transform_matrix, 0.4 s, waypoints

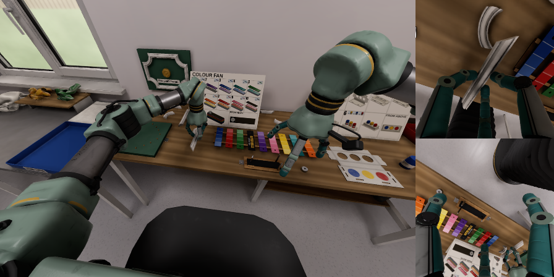R 400 -201 231, 0 0 -100, -4 100 0, 142, tips 0 -82 147, 71 41 147, -71 41 147. L 606 120 73, 0 1 -100, 80 -60 0, 25, tips 0 19 146, 21 -12 147, -16 -9 146. Base. Head 7 44. Camera 108 8 545, 71 9 -70, 12 -99 0
right matrix: -0.999 -0.040 -0.004 0.400 -0.040 0.999 0.003 -0.201 0.004 0.003 -1.000 0.231; gripper: 0.142; thumb: 0.000 -0.082 0.147; index: 0.071 0.041 0.147; middle: -0.071 0.041 0.147
left matrix: 0.597 0.802 0.001 0.606 0.802 -0.597 0.006 0.120 0.005 -0.003 -1.000 0.073; gripper: 0.025; thumb: 0.000 0.019 0.146; index: 0.021 -0.012 0.147; middle: -0.016 -0.009 0.146
base: 0.000 0.000 0.000
head: 0.125 0.769

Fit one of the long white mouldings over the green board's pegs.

right matrix: -0.999 -0.040 -0.003 0.400 -0.040 0.999 0.001 -0.200 0.003 0.001 -1.000 0.232
left matrix: 0.919 0.394 0.003 0.574 0.394 -0.919 -0.002 0.250 0.002 0.003 -1.000 0.076; gripper: 0.011; thumb: 0.000 0.016 0.145; index: 0.011 -0.006 0.144; middle: -0.011 -0.009 0.145
